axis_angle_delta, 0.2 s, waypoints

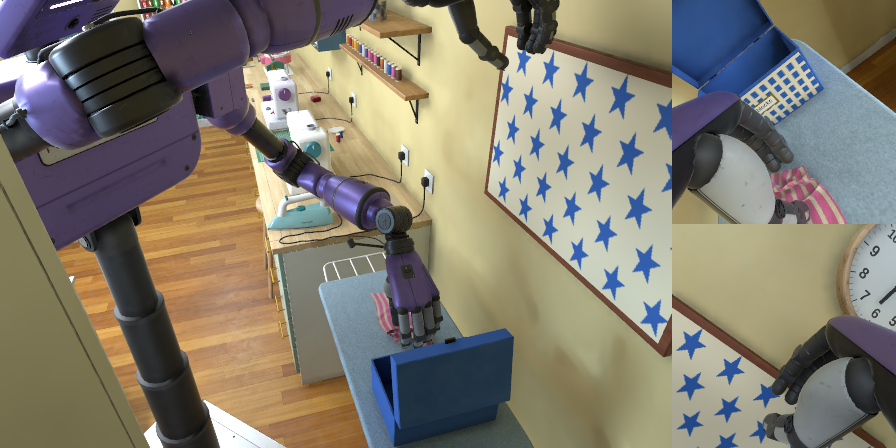R 789 508 1717, 37 37 -85, 60 60 53, 31, tips 26 54 218, 37 110 219, 7 110 219, -22 111 213, -48 114 191. L 598 430 910, 0 0 -100, -71 71 0, 64, tips 26 -36 218, 37 -127 220, 7 -127 219, -22 -127 213, -48 -131 191. Camera 1003 -496 1944, -47 70 -54, 85 52 -6

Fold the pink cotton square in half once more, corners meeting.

right position: 0.0 0.0 -0.1; rotation: -0.45 0.34 0.82 0.4; gripper: 3.2; thumb: 0.0 0.0 0.0; index: 0.0 0.1 0.0; middle: 0.0 0.1 0.0; ring: 0.0 0.0 0.0; little: 0.0 -0.1 0.0
left position: 0.1 0.0 0.0; rotation: -0.18 -0.91 0.37 0.1; gripper: 6.5; thumb: 0.0 -0.1 0.0; index: 0.0 -0.1 0.0; middle: 0.0 -0.1 0.0; ring: 0.0 -0.1 0.0; little: 0.0 0.0 0.0
